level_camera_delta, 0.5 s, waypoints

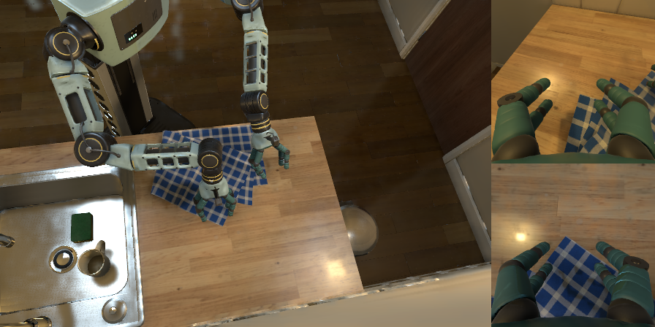R 34 1101 303, 12 87 -48, -97 0 -24, 65, tips 19 -41 131, 19 40 131, -19 41 131, -19 -41 131. L 208 1067 439, 34 65 -68, -90 1 -44, 65, tips 19 41 131, 19 -40 131, -19 -41 131, -19 41 131. Camera 2048, 10 92 39, 99 -11 0

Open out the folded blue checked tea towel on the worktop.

R500514502500500500499t500500500i500500500m500501500r500500500 L500500500500500500501t500500500i500500500m500500500r500500500
